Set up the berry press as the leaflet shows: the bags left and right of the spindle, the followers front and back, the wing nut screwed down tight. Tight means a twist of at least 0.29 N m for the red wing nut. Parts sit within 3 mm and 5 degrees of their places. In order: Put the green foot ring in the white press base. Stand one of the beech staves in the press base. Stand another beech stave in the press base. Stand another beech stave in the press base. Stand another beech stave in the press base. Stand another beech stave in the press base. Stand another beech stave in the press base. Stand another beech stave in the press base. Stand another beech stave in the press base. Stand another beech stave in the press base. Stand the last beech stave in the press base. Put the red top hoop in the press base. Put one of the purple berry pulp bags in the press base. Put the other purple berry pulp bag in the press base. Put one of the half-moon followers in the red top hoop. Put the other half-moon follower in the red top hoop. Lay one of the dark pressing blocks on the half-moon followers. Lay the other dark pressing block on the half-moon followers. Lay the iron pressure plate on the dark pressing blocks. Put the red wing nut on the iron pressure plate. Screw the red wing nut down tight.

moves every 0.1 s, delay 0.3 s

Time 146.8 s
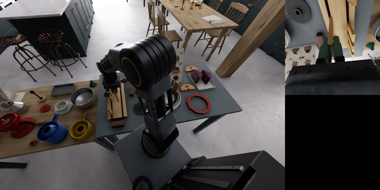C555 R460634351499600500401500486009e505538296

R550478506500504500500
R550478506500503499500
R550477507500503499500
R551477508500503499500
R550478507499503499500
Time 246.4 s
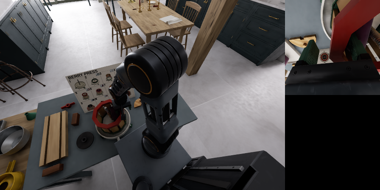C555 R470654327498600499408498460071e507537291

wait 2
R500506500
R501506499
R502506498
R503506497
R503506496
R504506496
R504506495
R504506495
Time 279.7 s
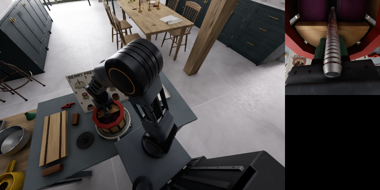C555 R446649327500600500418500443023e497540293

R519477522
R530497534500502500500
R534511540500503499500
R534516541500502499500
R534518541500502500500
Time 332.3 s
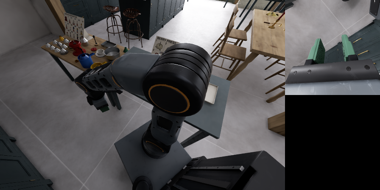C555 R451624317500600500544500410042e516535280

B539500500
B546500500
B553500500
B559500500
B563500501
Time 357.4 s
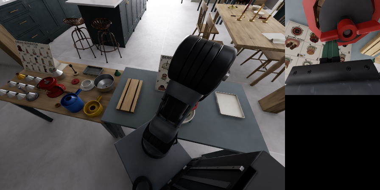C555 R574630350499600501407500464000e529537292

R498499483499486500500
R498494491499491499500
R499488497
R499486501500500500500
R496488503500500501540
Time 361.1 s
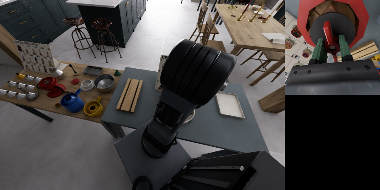C555 R568632342500600500430500428030e524535285

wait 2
R500500500500514500500
R500500500500530500500
R500500500500542500500
R500500500500550500500
R500500500500555500500
R500500500500556500500
R500500500500551500500
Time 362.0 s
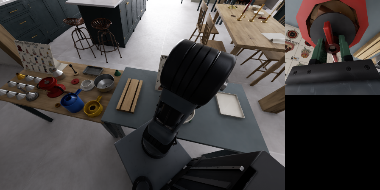C555 R568632342500600500405500470030e524535285

R500500500500545500500
R500500500500538500500
R500500500500531500500
R501500500500525500500
R501500500500520500500
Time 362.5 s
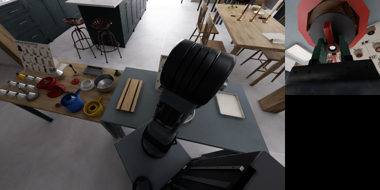C555 R568632342500600500420500560030e524535285

R501500500500516500500
R501500500500513500500
R500500500500510500500
R500500500500509500500
R500500500500509500500
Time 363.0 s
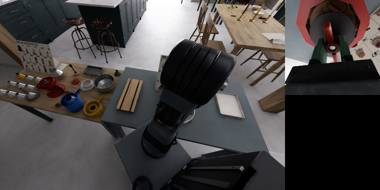C555 R568632342500600500450500587030e525535286

R500500500500508500500
R500500500500506500500
R500500500500504500500
R500500500500503500500
R500500500500503500500
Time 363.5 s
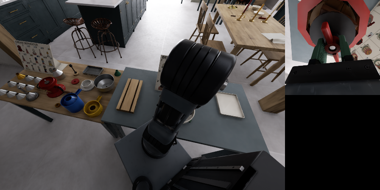C555 R568632342500600500463500593031e525535286

R500500500500503500500
R500500500500504500500
R500500500500505500500
R500500500500507500500
R500500500500508500500
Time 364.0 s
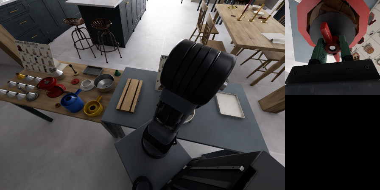C555 R568632342500600500467500594031e524535286

R500500500500508500500
R501500500500507500500
R501500500500507500500
R500500500500506500500
R500500500500505500500
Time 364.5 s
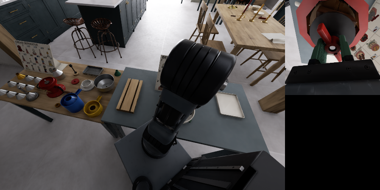C555 R568632342500600500478500598032e525535286

R500500500500505500500
R500500500500505500500
R500500500500505500500
R500500500500504500500
R500500500500504500500
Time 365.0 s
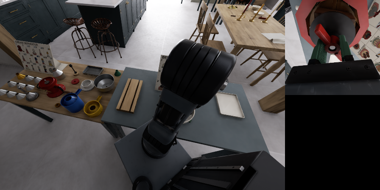C555 R568632342500600500487500599032e525535286

R500500500500505500500
R500500500500505500500
R500500500500504500500
R500500500500504500500
R500500500500504500500
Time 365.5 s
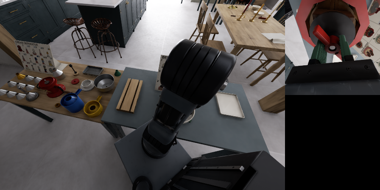C555 R568632342500600500495500600032e525535286

R500500500500504500500
R500500500500505500500
R500500500500505500500
R500500500500504500500
R500500500500504500500
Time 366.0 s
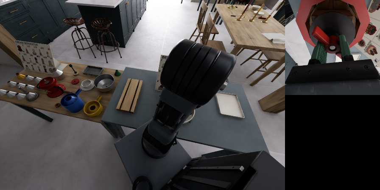C555 R568632342500600500502500600031e525535286

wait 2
R500500500500502500519
R500499500
R500492500500501500500
R500483500
R499474499
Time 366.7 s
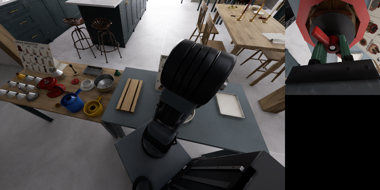C555 R568632342500600500506500600031e525535286

R498468498
R493464492
R489463485
R486469481
R485477481
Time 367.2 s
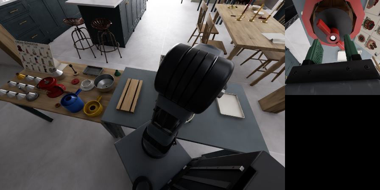C555 R567621341500600500506500600050e521535281

R487485484
R491490487
R495494492
R497496496
hold
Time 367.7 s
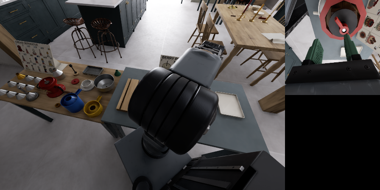C555 R560606332500600500506500600050e510536267

hold
hold
hold
hold
hold
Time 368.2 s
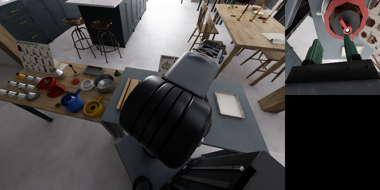C555 R559604330500600500506500600050e508537264

hold
hold
hold
hold
hold
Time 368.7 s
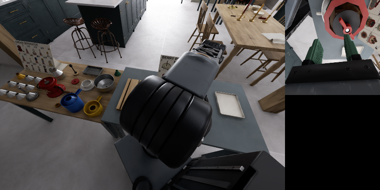C555 R559604330500600500506500600050e508537264

done
